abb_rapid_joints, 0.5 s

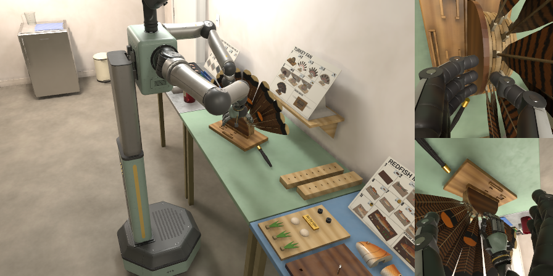R joints 75 82 -93 132 -46 -4 -21, 422 -227 262, 26 49 -83, -90 44 -3, 126, tips 0 -74 146, 23 72 147, 0 72 147, -23 71 147. L joints 95 1 -124 92 -62 -16 19, 541 15 164, 33 10 -94, 90 28 35, 15, tips 0 17 145, 23 -16 146, 0 -16 147, -23 -16 146. Torso joints 940. Base. Camera -281 -1557 1120, 31 78 -54, 93 -36 1
T_ROB_R: MoveAbsJ [75.3,82.0,-92.8,132.2,-45.5,-4.0,-20.8], vmax, fine, tool0;
T_ROB_R: g_MoveTo 126.1;
T_ROB_R: Set_thumb [0.0,-74.1,145.6];
T_ROB_R: Set_index [23.0,71.6,147.2];
T_ROB_R: Set_middle [0.0,71.6,146.9];
T_ROB_R: Set_ring [-23.0,71.3,146.8];
T_ROB_L: MoveAbsJ [94.5,1.4,-123.8,92.4,-62.3,-16.3,18.6], vmax, fine, tool0;
T_ROB_L: g_MoveTo 15.5;
T_ROB_L: Set_thumb [0.0,17.2,145.0];
T_ROB_L: Set_index [23.0,-15.9,146.4];
T_ROB_L: Set_middle [0.0,-15.9,146.5];
T_ROB_L: Set_ring [-23.0,-16.0,146.5];
Set_torso [940.2];
Set_base [0.0,0.0,0.0];

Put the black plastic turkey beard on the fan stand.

T_ROB_R: MoveAbsJ [75.8,73.0,-92.8,122.6,-51.9,-4.9,-23.9], vmax, fine, tool0;
T_ROB_R: g_MoveTo 112.5;
T_ROB_R: Set_thumb [0.0,-64.7,145.6];
T_ROB_R: Set_index [23.0,62.4,147.0];
T_ROB_R: Set_middle [0.0,63.5,146.9];
T_ROB_R: Set_ring [-23.0,63.6,146.8];
T_ROB_L: MoveAbsJ [98.3,1.9,-119.9,100.7,-68.0,-15.6,25.7], vmax, fine, tool0;
T_ROB_L: g_MoveTo 15.6;
T_ROB_L: Set_thumb [0.0,17.4,145.0];
T_ROB_L: Set_index [23.0,-15.8,146.3];
T_ROB_L: Set_middle [0.0,-15.6,146.4];
T_ROB_L: Set_ring [-23.0,-15.7,146.4];
Set_base [-0.1,-0.1,0.0];
